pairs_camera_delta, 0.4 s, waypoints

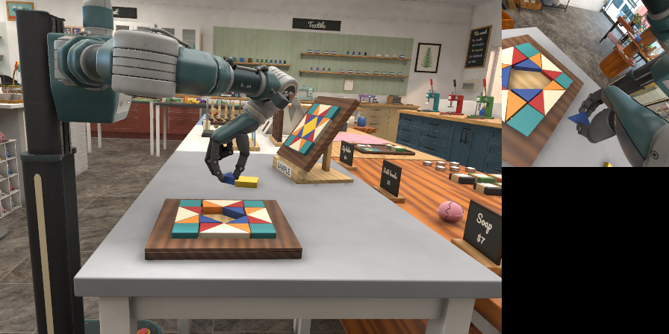R -51 16 794, -5 97 23, -98 0 -20, 18, tips 15 30 124, 24 63 125, 6 63 125, -10 42 56, -22 42 51. Base. Camera 261, 5 -97 -22

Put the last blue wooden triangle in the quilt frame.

position x=-14 y=+27 z=-115 rotation rx=-0.8 ry=+12.3 rz=+3.1 grip=-15 thumb thumb_x=+1 thumb_y=+10 thumb_z=-2 index index_x=-1 index_y=-5 index_z=-1 middle middle_x=+0 middle_y=-5 middle_z=-2 ring ring_x=+0 ring_y=+0 ring_z=+0 little little_x=+0 little_y=+0 little_z=+0 | base forward=+0 left=+0 turn_left=+0.0
